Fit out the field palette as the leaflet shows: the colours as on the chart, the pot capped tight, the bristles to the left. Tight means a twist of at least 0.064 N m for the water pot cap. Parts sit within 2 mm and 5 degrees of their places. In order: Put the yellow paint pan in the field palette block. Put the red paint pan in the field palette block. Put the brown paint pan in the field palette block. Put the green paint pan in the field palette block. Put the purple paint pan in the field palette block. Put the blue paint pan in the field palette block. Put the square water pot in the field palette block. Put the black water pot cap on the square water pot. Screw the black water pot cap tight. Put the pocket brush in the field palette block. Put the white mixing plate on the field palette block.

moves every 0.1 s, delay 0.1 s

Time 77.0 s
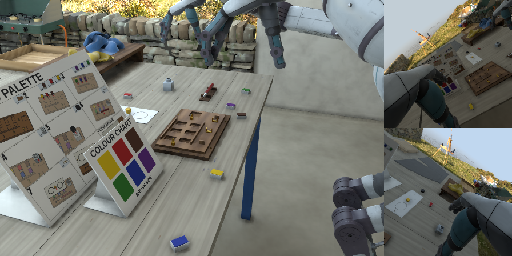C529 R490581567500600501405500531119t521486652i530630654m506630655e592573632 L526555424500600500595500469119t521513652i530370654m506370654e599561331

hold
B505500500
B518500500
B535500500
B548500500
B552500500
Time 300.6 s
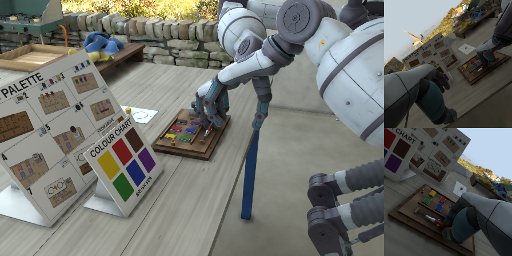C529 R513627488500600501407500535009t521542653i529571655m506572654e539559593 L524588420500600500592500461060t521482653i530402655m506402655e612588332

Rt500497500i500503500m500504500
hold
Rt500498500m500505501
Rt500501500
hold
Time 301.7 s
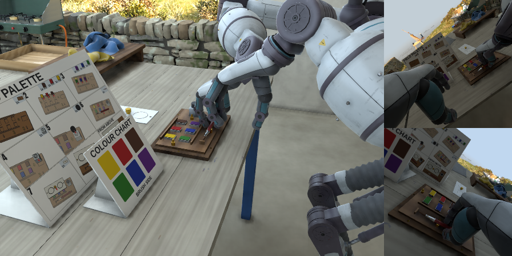C529 R513627488500600501407500536014t521541653i529574654m506574654e539559593 L524588420500600500592500461060t521482653i530402655m506402655e612588332

R500499499
R499499500
R500499500
hold
R500500500
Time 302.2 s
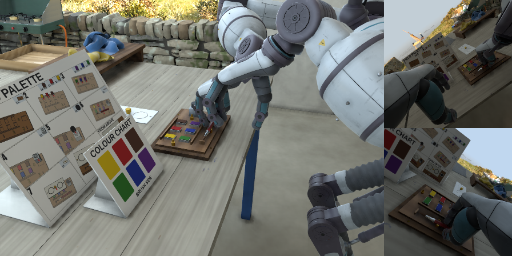C529 R513626488500600501407500536015t521541653i529574654m506578655e539558593 L524588420500600500592500461060t521482653i530402655m506402655e612588332

Rm500501500
Rm500500499
Rt500501500i501498500m500496499
Rt500503500i501495500m500494499
hold
Rt500503500i500495500m500495500
Rt500503500i500499500m499496500
Rm499496501
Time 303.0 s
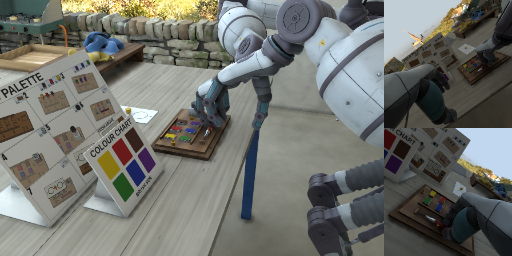C529 R513626488500600501407500536007t521543653i530570655m506572654e539558593 L524588420500600500592500461060t521482653i530402655m506402655e612588332

Rt500503500m500501500
Rt501504499i500495499m500498499
hold
Rt500504499i499494499m500496499
hold
hold
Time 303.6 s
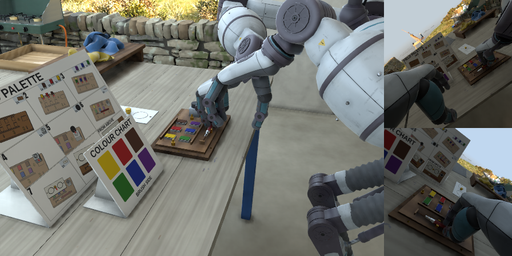C529 R513626488500600501407500536003t521546653i530568655m505569655e539558593 L524588420500600500592500461060t521482653i530402655m506402655e612588332

hold
hold
R501503500
R501504500
R501504500
R501505500
hold
hold
hold
R501505500
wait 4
R501506500
hold
hold
R501504500
R501503499
R501502499
R502501499t500503499i500497499m500499500
Rt500501500i500499500
Rt500499500i500501500m500500499
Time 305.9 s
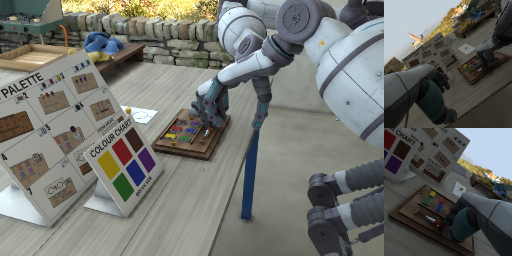C529 R513626488500600501407500536003t521546653i529569655m505570655e539559593 L524588420500600500592500461060t521482653i530402655m506402655e612588332

hold
Rt500498500m500501500
Ri500501500m500501500
Rt500496500i500503500m500503500
R500501500i500504499m500504500
Rt500499500m500504500
Rm500502500
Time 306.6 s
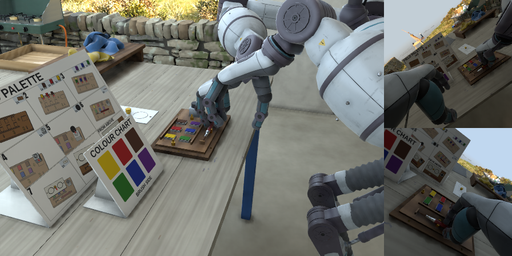C529 R514626488500600501406500535011t521542653i529573655m505574655e539559593 L524588420500600500592500461060t521482653i530402655m506402655e612588332

R500500500i500502500
Rt501500500m500499500
hold
Ri500499500
Ri500499500
hold
R500498500
R500496500
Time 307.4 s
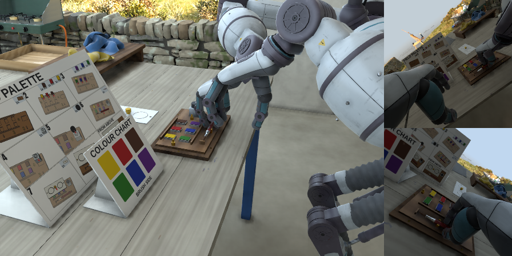C529 R514626488500600501407500535013t521542653i529575655m505575655e539559593 L524588420500600500592500461060t521482653i530402655m506402655e612588332

R500490500
R499483501e503482500
R498474501e506464500
R498466501500501500500e508459499 Le500500500
R493464503t500498500i500501500m501501500e508469502
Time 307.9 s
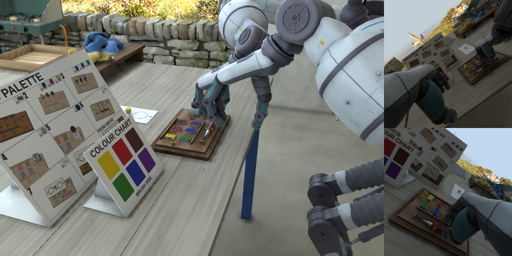C529 R513618488500600501407500536013t521542653i529575655m505575655e540551593 L524588420500600500592500461060t521482653i530402655m506402655e612588332

R483465508500502500500e508479506
R472475515500503500500t500498500i500502500m500502500e507490510
R463487521500504500500e507496515
R459498522500504500500t500498500i500502500m500502500
R458502521500503500500
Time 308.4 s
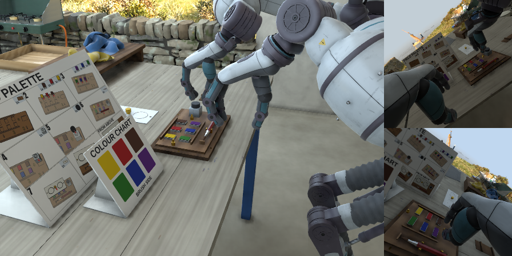C529 R501605495500600501408500540017t521539653i530576655m506577655e544542597 L524588420500600500592500461060t521482653i530402655m506402655e612588332

R458502519500503500500t500498500i500502500m500502500
R458504520500503501500e502505507
R457504520500504501500t500498500i500502500m500502500e501503504
R458502521500504501500m500502500e501503504
R459502520500503501500t500498500i500502500m500502500e500505503
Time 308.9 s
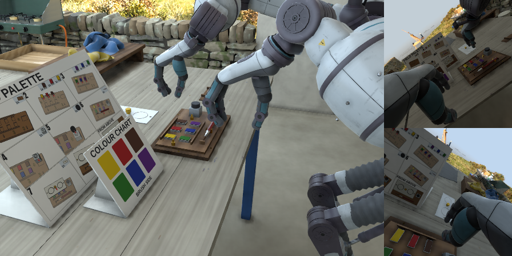C529 R480607505501600501411501545022t521537653i530579655m506579655e545545601 L524588420500600500592500461060t521482653i530402655m506402655e612588332

R458503520500503501500i500502500m500502500e499506501
R457503520500503501500t500498500i500502500m500502500e498506498
R456503521500504501500i500502500e497507497
R457503521500504501500t501497500i500502500m500502500e496508495
R457505520500503501500e495508493
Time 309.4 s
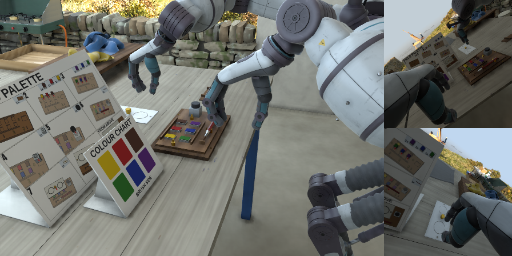C529 R458608515502600501414501551028t521534653i530582655m506582655e544547600 L524588420500600500592500461060t521482653i530402655m506402655e612588332

R459511518500503502500t500498500i500502500m500502500e495508492
R463522515
R473531511500502501500t500498500i500502500m500502500
R486538506
R495536501t500498500i500502500m500502500e497518499
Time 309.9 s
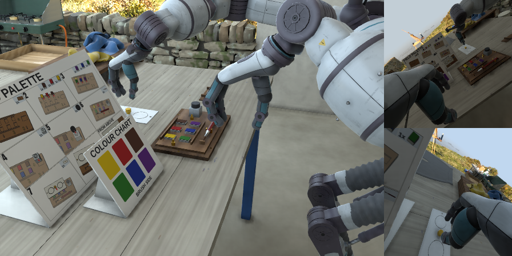C529 R441617523502600501416501554033t521531653i530585655m506585655e541554596 L524588420500600500592500461060t521482653i530402655m506402655e612588332

R500530499e499513501
R502521498
R503513498
R502508499
hold
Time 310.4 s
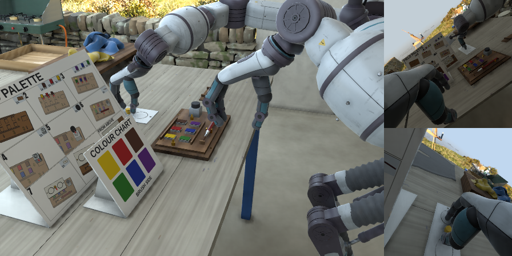C529 R441629523501600501416500554036t521530653i530586655m506586655e540561596 L524588420500600500592500461060t521482653i530402655m506402655e612588332

hold
hold
R501500500t500502500i500498500m500498500
Rt500503500
R502500500t500501500
R503500500t500503500i500496500m500496500
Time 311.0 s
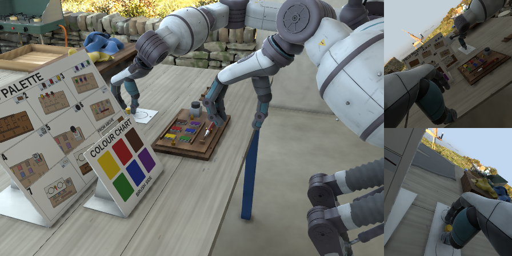C529 R441630523501600501416500554032t521532653i530585655m506585655e540561596 L524588420500600500592500461060t521482653i530402655m506402655e612588332

Rt500501500i500498500m500499500
R502500500t500506499i500496499m500498499
Rt500501500i500498500m500498500
Rt500503500i500496500m500495500
Ri500496500
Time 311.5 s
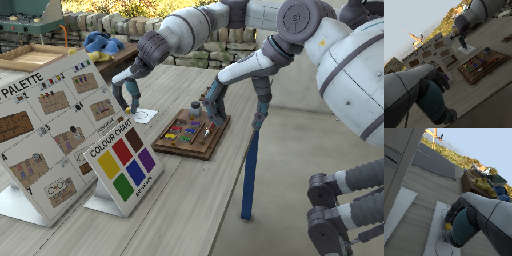C529 R442630523501600501416500554025t521536653i530580654m506581654e540561597 L524588420500600500592500461060t521482653i530402655m506402655e612588332

Rt500503500i500495500m500495500
Rt500503500i500496500m500495500
Rt500503500i500495500m500495500
Rt500503500i500495500m500495500
Rt500503500i500495500m500495500
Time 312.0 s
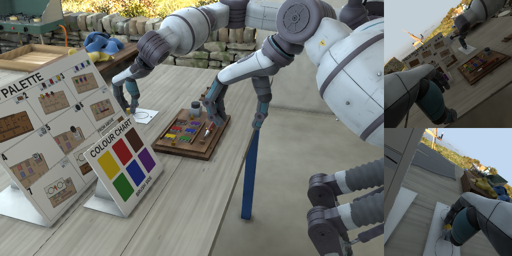C529 R442630523501600501416500554014t522539653i530574655m506574655e540561597 L524588420500600500592500461060t521482653i530402655m506402655e612588332

Rt500501500i500499500m500499500
Rt500506498i500496498m500499498
R500501500t501512497i500494497m500497498
Rt501514496i500492497m500496498
Rm500495498
Rt501508498i500495499m501496499
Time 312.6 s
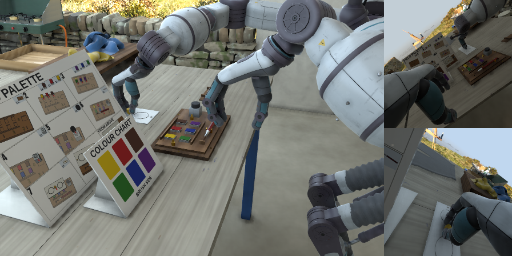C529 R442630523501600501416500554010t522541653i530571654m505572654e540561597 L524588420500600500592500461060t521482653i530402655m506402655e612588332

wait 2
R500500500
R500499500
R500498500
R501496500
R501495500
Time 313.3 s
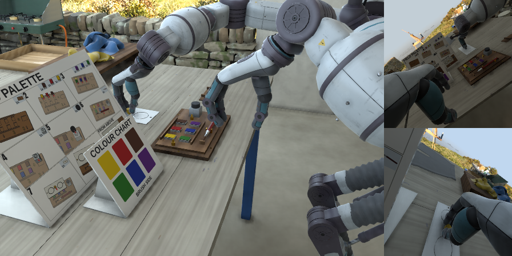C529 R442630523501600501416500554010t522541653i530571654m506572655e540561597 L524588420500600500592500461060t521482653i530402655m506402655e612588332

R501495500
R500495500
R500494500
Rt500510497i499494498m500496498
R500498500t501512497i499493498m500495498
